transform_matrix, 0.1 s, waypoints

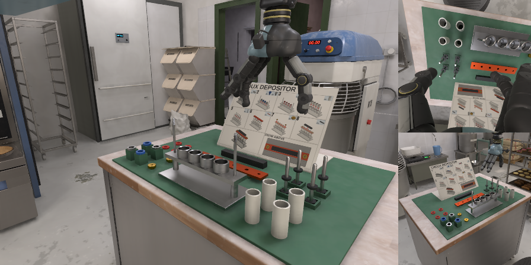R 589 -50 1173, 0 0 -100, 9 100 0, 124, tips 0 -76 176, 30 121 160, 0 72 178, -30 121 160. Camera -15 -260 1277, 78 56 -28, 58 -82 -2
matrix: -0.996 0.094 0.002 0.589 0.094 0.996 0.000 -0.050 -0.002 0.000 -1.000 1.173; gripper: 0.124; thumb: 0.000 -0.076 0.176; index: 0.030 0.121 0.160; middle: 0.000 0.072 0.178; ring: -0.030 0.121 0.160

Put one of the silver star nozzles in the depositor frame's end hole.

matrix: -0.925 0.380 0.001 0.585 0.380 0.925 -0.003 0.083 -0.002 -0.002 -1.000 1.168; gripper: 0.092; thumb: 0.000 -0.063 0.176; index: 0.030 0.125 0.157; middle: 0.000 0.050 0.178; ring: -0.030 0.125 0.157
